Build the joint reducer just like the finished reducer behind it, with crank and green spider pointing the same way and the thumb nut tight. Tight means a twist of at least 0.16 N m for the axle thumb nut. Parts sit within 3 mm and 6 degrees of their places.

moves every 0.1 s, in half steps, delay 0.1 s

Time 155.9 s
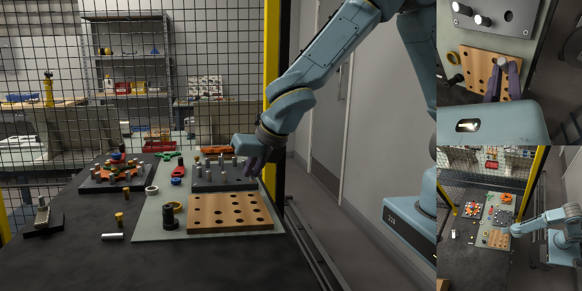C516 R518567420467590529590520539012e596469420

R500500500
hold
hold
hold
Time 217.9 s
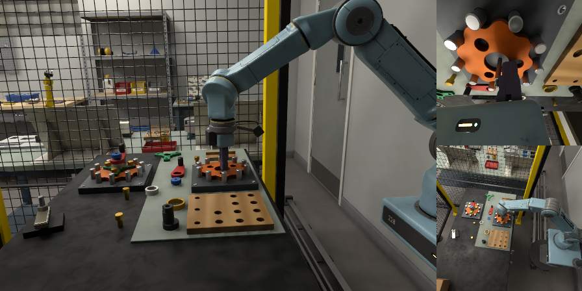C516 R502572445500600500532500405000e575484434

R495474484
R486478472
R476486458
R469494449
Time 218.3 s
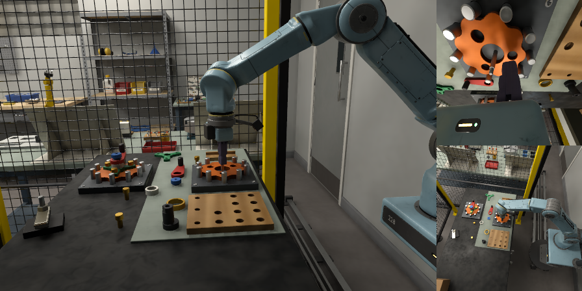C516 R500567440500600500532500405000e574485431

R466496450
R464498450
R464500450500500500514
R465504448500500500509
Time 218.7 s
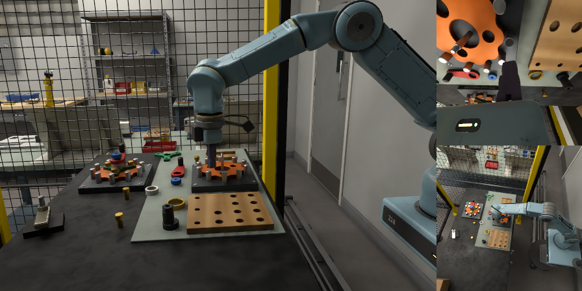C516 R492566429500600500532500405000e569490426

R465506448500500500524
R465506448
R465506448499500502528
R468506447
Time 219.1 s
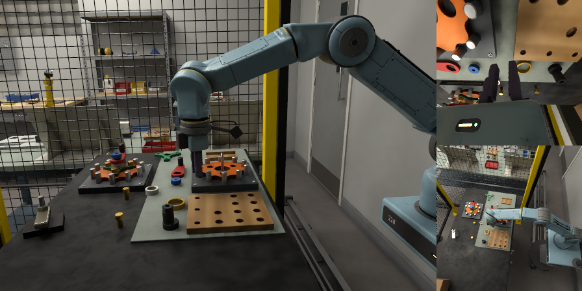C516 R485567418501600500532500405027e563498421

R470508447500500500518
R470518452
R473528461
R481534476
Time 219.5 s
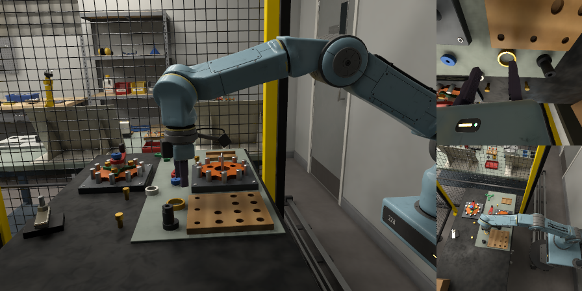C516 R478570407500600500532500405050e558509415

R489532488
R493524496
R497514497
R498508499
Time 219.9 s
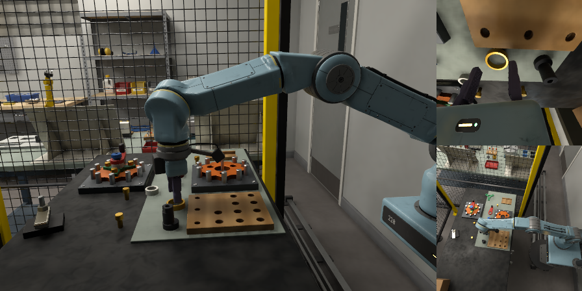C516 R476576405500600500532500405050e556513414

hold
hold
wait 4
R500502500
R500504500
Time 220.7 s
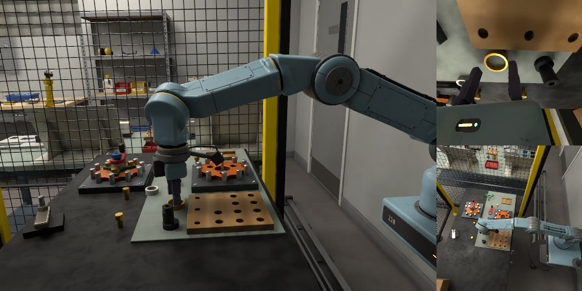C516 R476577405500600500532500405050e556513415

R499508502
R499512502
R499514502
R499514502
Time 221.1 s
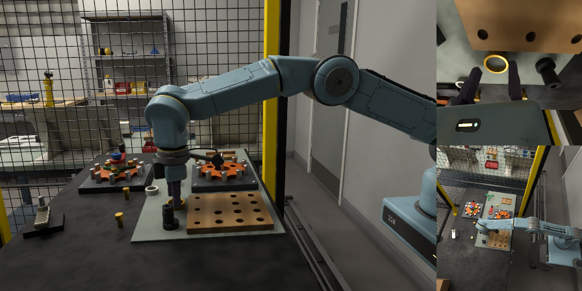C516 R476578405500600500532500405050e555514415

R501512503
R502508501
hold
R500500500
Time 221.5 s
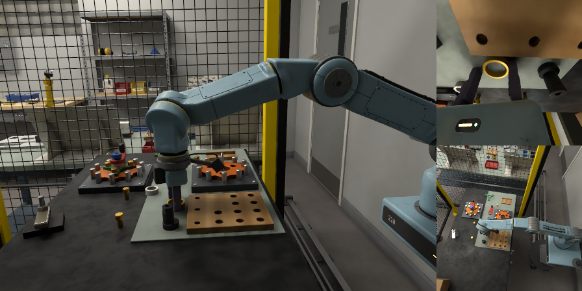C516 R476581405500600500532500405050e555514415

R500500500500500500460
R500500500500500500460
R500500500500500500460
R500500500500500500460
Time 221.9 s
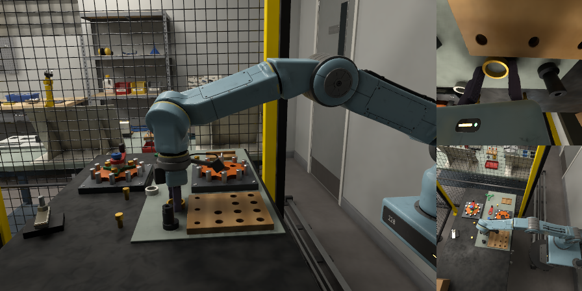C516 R476581405500600500532500405041e555514415

R500500500500500500490
R500500500500500500490
R500500500500500500490
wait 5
R500498500
R500496500
R500494500
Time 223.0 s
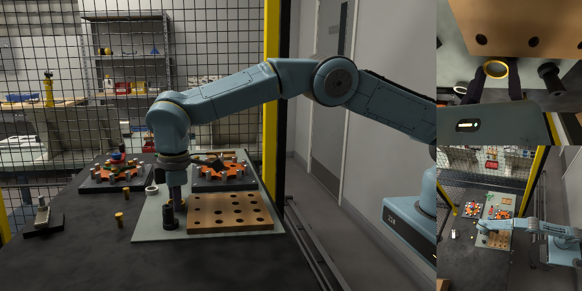C516 R476580405500600500532500405040e555514415

R500490500
R500488500
R501486503
R504484506
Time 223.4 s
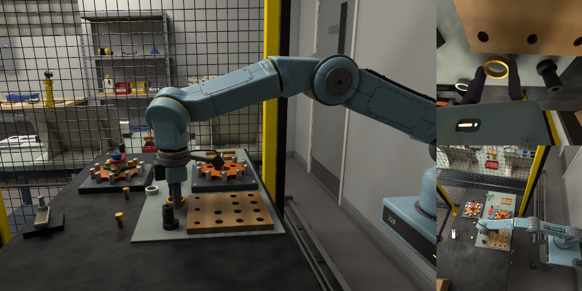C516 R476578405500600500532500405040e556513415

R505484510
R507486515
R509488518
R509488516
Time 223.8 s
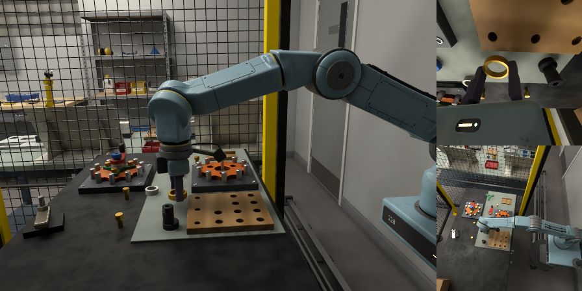C516 R477575408500600500532500405040e557509416

R509488516
R509490516
R509488518
R509490518
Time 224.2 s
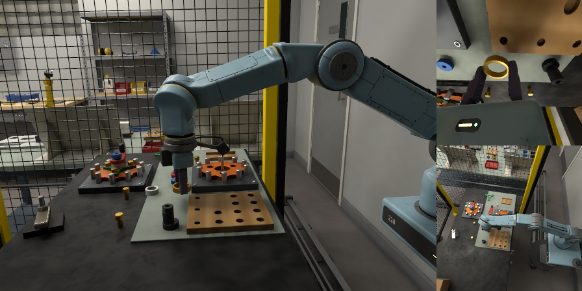C516 R479573412500600500532500405040e559506418

R509490518
R509490516
R509490516
R508492513
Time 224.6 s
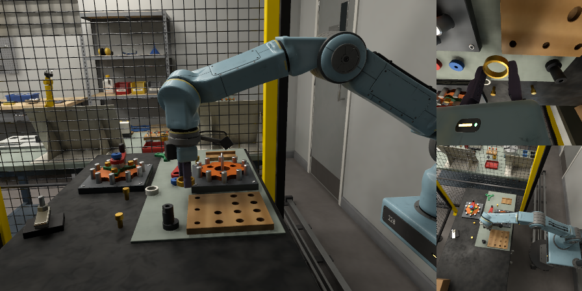C516 R481571415500600500532500405040e561502420

R506490513
R505492510
R506496508
R502498505
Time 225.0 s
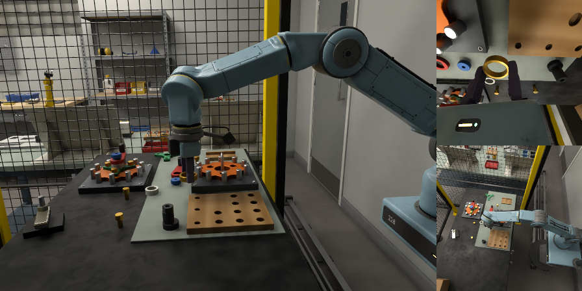C516 R483569418500600500532500405040e562500421

R501498504
hold
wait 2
R500498500
R501498503
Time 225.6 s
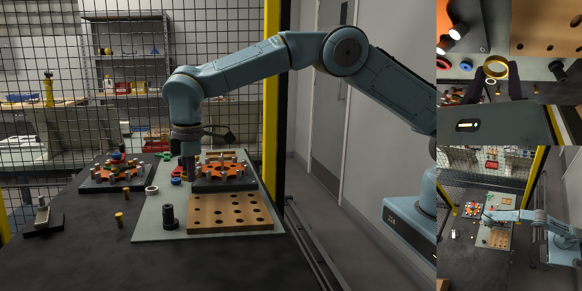C516 R483569418500600500532500405040e562500422

R502496507
R505494510
R507492511
R506490513
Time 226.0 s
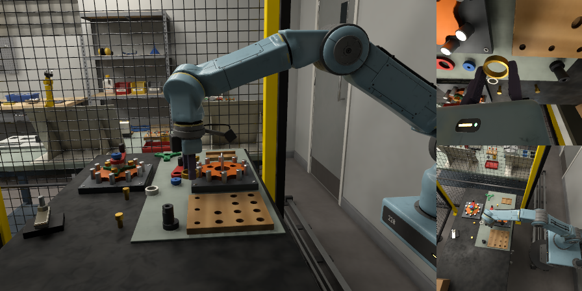C516 R484568420500600500532500405040e563498423

R507490515
R511492517
R511490517
R511490517
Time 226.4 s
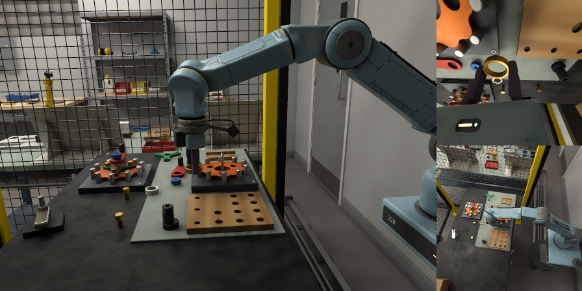C516 R486566423500600500532500405040e565496424

R513490517
R515492518
R515492518
R514494520
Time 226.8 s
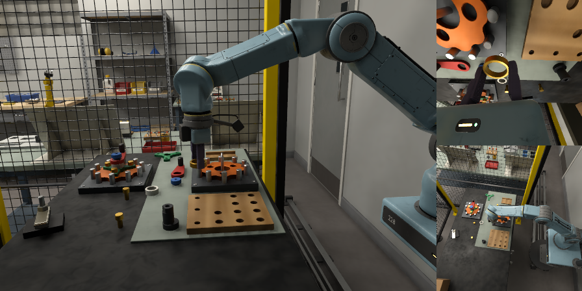C516 R489564427500600500532500405040e568492426

R512494519
R512496519
R514496520
R514494520
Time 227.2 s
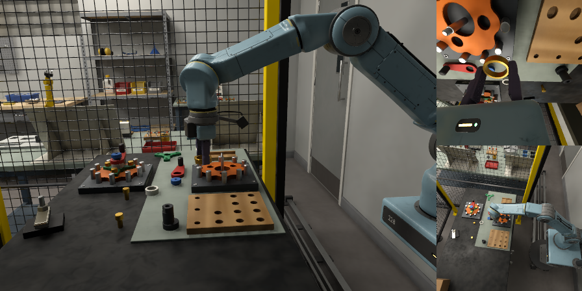C516 R492563432500600500532500405040e570489428

R513492517
R514494515
R515496518
R515494518
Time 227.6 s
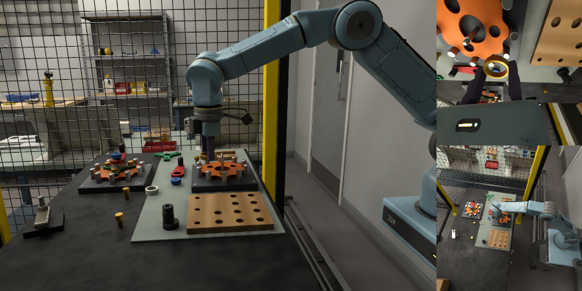C516 R495562435500600500532500405040e572487430

R515494518
R513494517
R514494520
R514494520
